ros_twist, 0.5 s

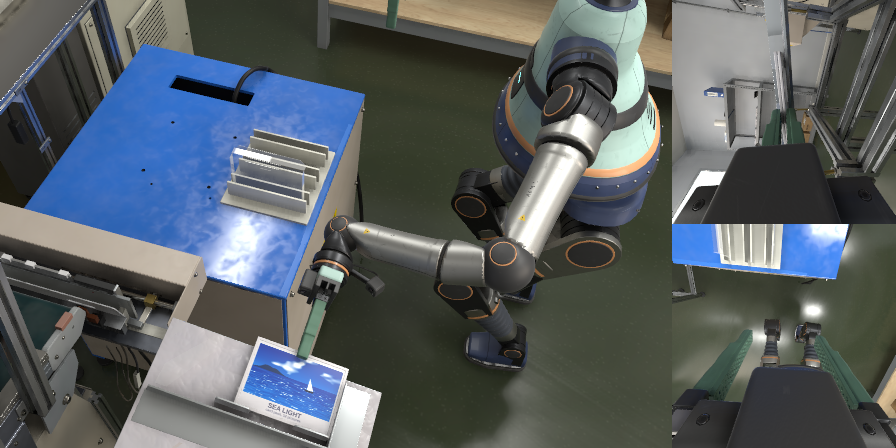R 403 81 413, 0 0 -100, 0 -100 0, 80. L 387 700 201, 0 100 -7, 22 -7 -97, 6. Camera 242 1138 1172, 14 -58 -81, -96 -28 4

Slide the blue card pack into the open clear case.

right_twist: {linear: {x: 0.000, y: 0.000, z: 0.000}, angular: {x: 0.00, y: 0.00, z: 0.00}}
right_gripper: {position: 0.080}
left_twist: {linear: {x: -0.001, y: -0.026, z: 0.052}, angular: {x: -0.01, y: 0.01, z: 0.00}}
left_gripper: {position: 0.000}
